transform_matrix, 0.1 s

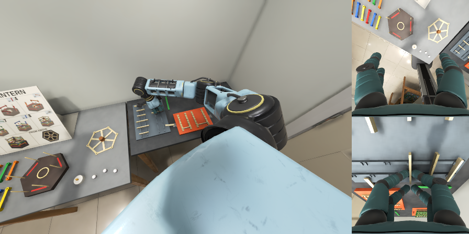R 478 -306 837, -16 -26 -95, 86 -51 0, 3, tips 19 -10 131, 19 10 131, -19 9 131, -19 -8 131. L 533 249 1180, 0 0 -100, 0 -100 0, 112, tips 19 66 131, 19 -66 131, -19 -66 131, -19 66 131. Base. Head -47 57. Camera 103 -51 1430, 38 -40 -84, -73 -69 0
right matrix: 0.488 0.858 -0.160 0.478 0.816 -0.514 -0.265 -0.306 -0.309 -0.001 -0.951 0.837; gripper: 0.003; thumb: 0.019 -0.010 0.131; index: 0.019 0.010 0.131; middle: -0.019 0.009 0.131; ring: -0.019 -0.008 0.131
left matrix: 1.000 0.000 -0.002 0.533 0.000 -1.000 0.000 0.249 -0.002 0.000 -1.000 1.180; gripper: 0.112; thumb: 0.019 0.066 0.131; index: 0.019 -0.066 0.131; middle: -0.019 -0.066 0.131; ring: -0.019 0.066 0.131
base: 0.000 0.000 0.000
head: -0.814 0.987

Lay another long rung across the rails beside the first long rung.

right gripper: 0.000; thumb: 0.019 -0.005 0.131; index: 0.019 0.006 0.131; middle: -0.019 0.004 0.131; ring: -0.019 -0.004 0.131
left matrix: 1.000 0.000 -0.002 0.533 0.000 -1.000 -0.001 0.249 -0.002 0.001 -1.000 1.180
head: -0.813 0.987
